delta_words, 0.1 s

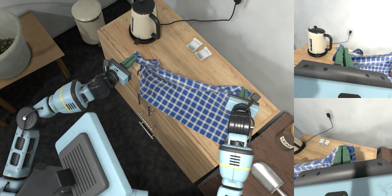R 375 974 449, 34 45 82, 93 -1 -38, 2. L -75 978 615, 65 12 75, 76 1 -66, 4. Camera 1767, -2 92 40, 100 2 0

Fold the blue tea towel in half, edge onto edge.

R right 3 up 45 away 1 tipaway 4 ccw 1 tipright 2 close 2 L left 5 up 44 near 12 tipaway 2 tipright 2 close 4
